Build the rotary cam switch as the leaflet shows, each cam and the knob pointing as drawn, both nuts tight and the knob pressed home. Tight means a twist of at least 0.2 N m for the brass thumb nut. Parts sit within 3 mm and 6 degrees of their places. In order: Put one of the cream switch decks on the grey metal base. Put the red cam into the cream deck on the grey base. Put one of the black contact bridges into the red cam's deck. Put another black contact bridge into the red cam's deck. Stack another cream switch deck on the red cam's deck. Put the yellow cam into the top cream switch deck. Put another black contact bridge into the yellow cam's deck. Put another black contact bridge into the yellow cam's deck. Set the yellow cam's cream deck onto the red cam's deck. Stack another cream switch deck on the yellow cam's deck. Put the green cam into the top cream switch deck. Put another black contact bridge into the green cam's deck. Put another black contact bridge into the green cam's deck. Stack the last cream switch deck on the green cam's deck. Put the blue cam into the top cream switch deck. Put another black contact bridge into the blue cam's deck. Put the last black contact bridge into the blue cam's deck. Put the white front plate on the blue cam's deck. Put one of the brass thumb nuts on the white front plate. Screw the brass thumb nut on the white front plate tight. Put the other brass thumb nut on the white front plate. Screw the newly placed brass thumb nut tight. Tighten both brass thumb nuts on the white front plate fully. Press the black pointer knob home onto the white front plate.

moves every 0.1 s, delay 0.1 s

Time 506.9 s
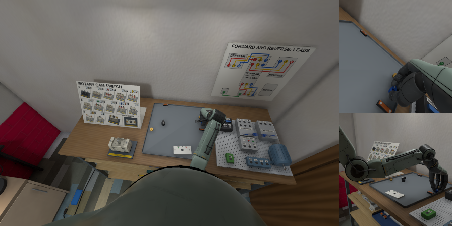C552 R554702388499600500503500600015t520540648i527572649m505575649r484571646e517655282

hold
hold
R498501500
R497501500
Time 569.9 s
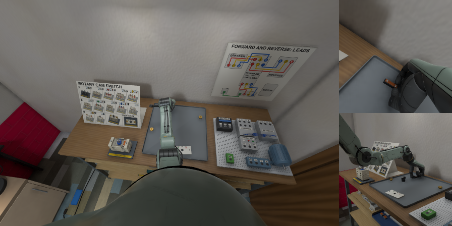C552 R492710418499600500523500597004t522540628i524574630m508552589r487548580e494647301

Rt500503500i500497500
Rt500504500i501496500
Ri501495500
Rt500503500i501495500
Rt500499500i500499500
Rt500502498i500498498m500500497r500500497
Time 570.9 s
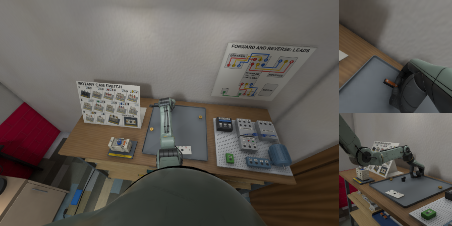C552 R492710418499600500523500597000t522543628i524570630m508552585r487548575e494647301

Rm500500496r500500497
Rm500500496r500501497
hold
Rm500501497r500501497
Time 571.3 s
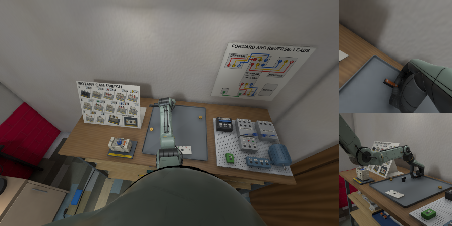C552 R492710418499600500523500597000t522543628i524569630m508553581r487549572e494647301

hold
R500499500r500501498
R500497500
R500495500
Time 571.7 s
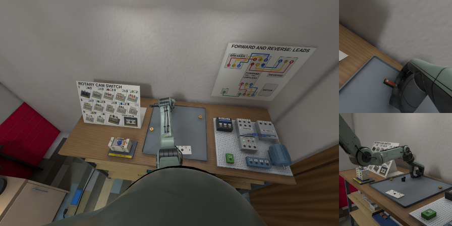C552 R492709418499600500523500597000t522543628i524569630m508553578r487550569e494647301

R500493500
R500492499
R500491499
R500491500
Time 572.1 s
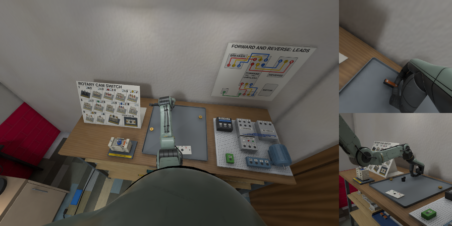C552 R492706418499600500523500597000t522543628i524569630m508553578r487550569e494647301

R500491501
R500494500
R500497500
hold
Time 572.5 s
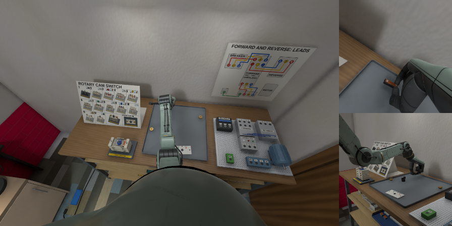C552 R492703418499600500523500597000t522543628i524569630m508553578r487550569e494647301

hold
R499496498
R497491495
R495487491
R493484489
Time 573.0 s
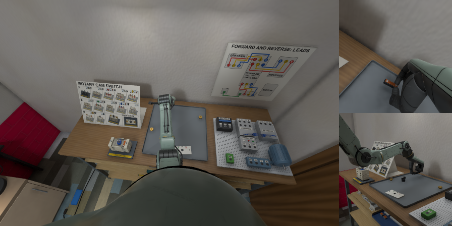C552 R491701417499600500523500597000t522543628i524569630m508553578r487550569e494648300

R492484488500499500500
R492486487499498500500
R491489485499494500500
R489492481499489500500
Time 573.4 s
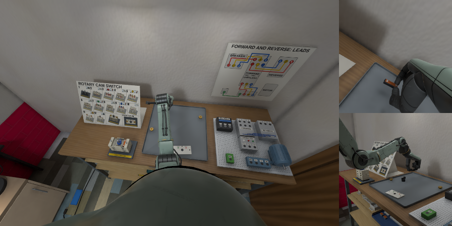C552 R488694411499600500521500598000t522543628i524569630m508553578r487550569e493651294

R486493475500485500500
R483493471500483500500
R481493470499482500500
R481493469499481501500
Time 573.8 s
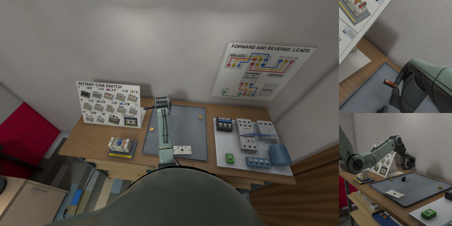C552 R482691401499600500501500600000t522543628i524569630m508553578r487550569e493655287

R481494468499481501500t501503500
R482494468499481501500
R481493468499481501500
R481494469499481500500
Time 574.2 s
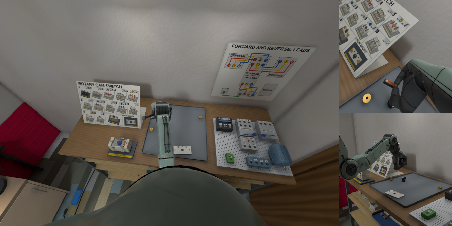C552 R472688385499600500469500595000t522543628i524570630m508553578r487550569e494659276

R480494469499481500500
R480494470499481501500
R477495473499481501500
R473496478499481501500
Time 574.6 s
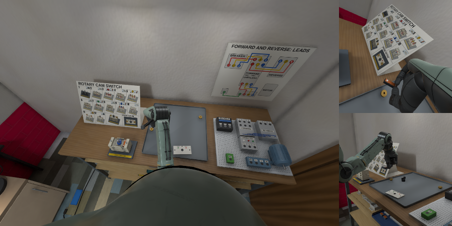C552 R465685373500600500446500584000t523543629i524570630m508553578r487550569e494661271

R467498484500481501500
R462500489500481501500
R458500492501481501500
R458499494501481501500
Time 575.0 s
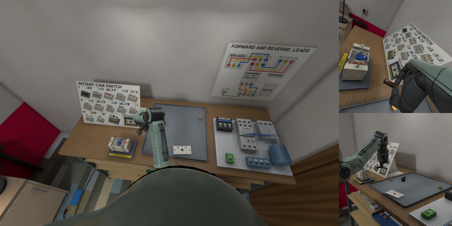C552 R450684366499600500424499566000t523543629i524570630m508553578r487550569e492661271

R458500494501481501500
R459499495501482502500
R463500495501484502500
R468500495501486501500
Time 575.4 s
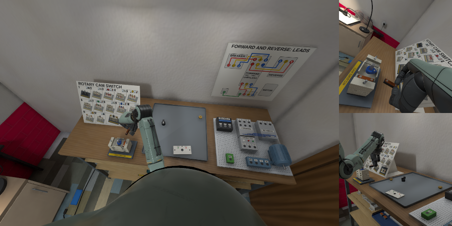C552 R431684363498600502409498541000t523543629i524570630m508553578r487550569e487658276

R475501493501491501500
R481502492502495501500
R484504489
R486504488502501500500
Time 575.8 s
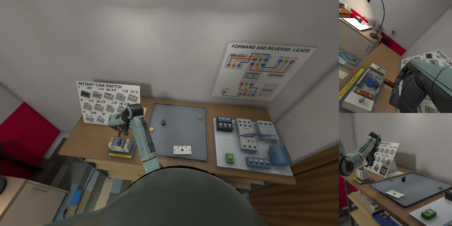C552 R420684360497600504404496527000t523543629i524570630m508553578r487550569e483657278

R489503490
R492502493501501501500
R496502496
hold
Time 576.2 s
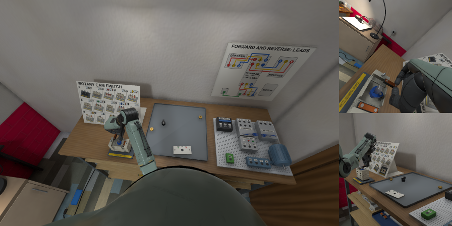C552 R414686356497600506404496528000t523543629i524570630m508553578r487550569e483658275

hold
R500501500501500501500
R499502500501499502500
R499503499501499502500
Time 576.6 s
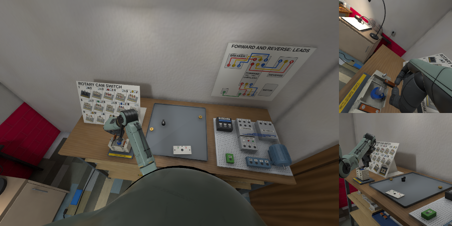C552 R414686355496600507404495528000t523543629i524570630m508553578r487550569e483659274

R499503499502500501500
R499503498502500501500
R499503498501499500500
R500502499501499500500
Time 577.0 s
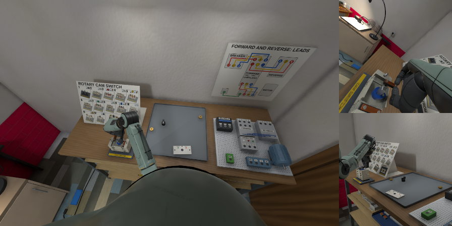C552 R413688355494599509404492527000t522543629i524570630m508553578r487550569e484659272

hold
R500500500
hold
hold
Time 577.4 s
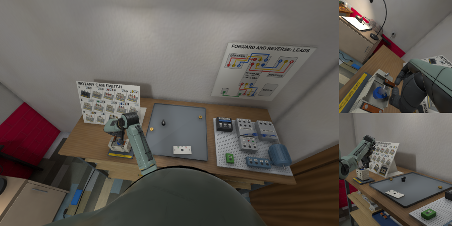C552 R413688355494599510404492526000t522543629i524570630m508553578r487550569e484660272

R499500500501500500500
R499499499502500500500
R499499499503500499500
R499499499504500499500
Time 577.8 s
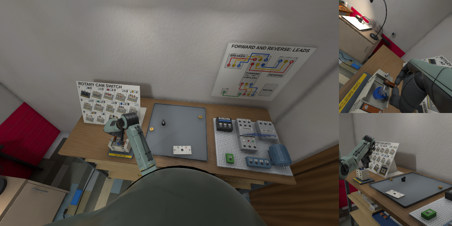C552 R413688355494599511404491526000t522543629i524569630m508553578r487550569e484660271

R499499498505500499500
R499500498506500499500
R499500498505500500500
R499500499503500500500
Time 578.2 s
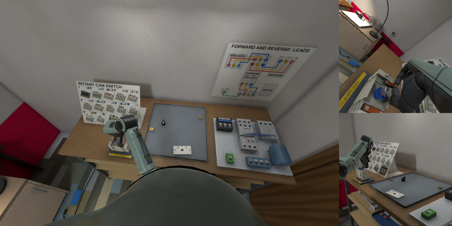C552 R413687355496598519404491525000t522543629i524569630m508553578r487550569e485661268

hold
R500500500
hold
hold
hold
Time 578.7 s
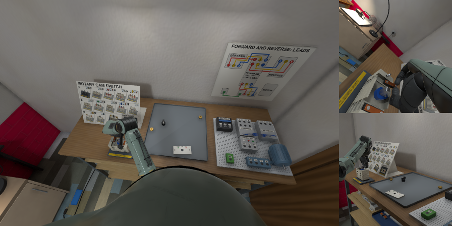C552 R413687354496598521404490525000t522543629i524569630m508553578r487550569e485661267

R500501499
hold
hold
R499500499
